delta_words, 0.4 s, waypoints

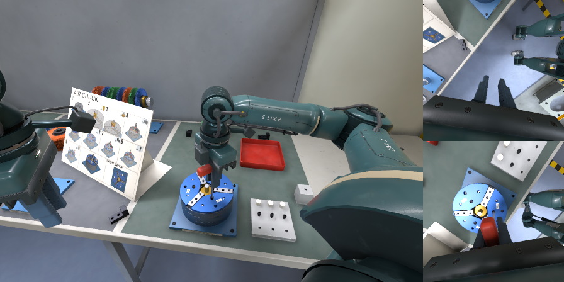R 4 368 358, -3 100 -2, 53 0 -84, 17. L -248 262 188, 0 100 0, 37 0 -93, 22. Base. Head -37 34. Camera 521, 0 57 82, 100 0 0

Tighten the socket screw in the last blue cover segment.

R left 2 up 4 away 1 ccw 37 close 17 L right 0 B500500500
